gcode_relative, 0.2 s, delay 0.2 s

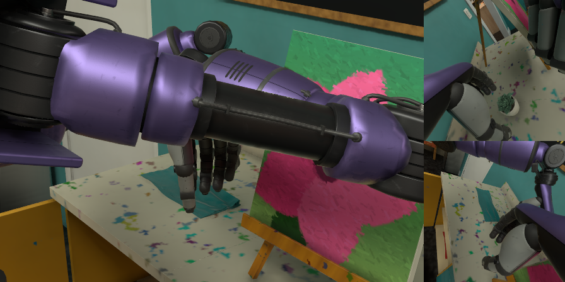R 500 -21 190, 1 1 -100, 71 70 1, 61, tips 26 38 218, 37 125 219, 7 125 220, -22 126 212, -48 130 191. L 762 54 157, -1 2 -100, -42 91 2, 122, tips 26 -8 217, 37 -156 219, 7 -156 219, -22 -157 213, -47 -157 191. Camera -277 -1143 824, 56 75 -36, 80 -60 -2

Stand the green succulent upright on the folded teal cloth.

T1 G91 G1 X-0.4 Y-0.3 Z0.2 A0.0 B0.0 C0.0 S60.3
T2 G91 G1 X-0.8 Y-9.0 Z-0.9 A0.0 B0.0 C0.0 S122.2
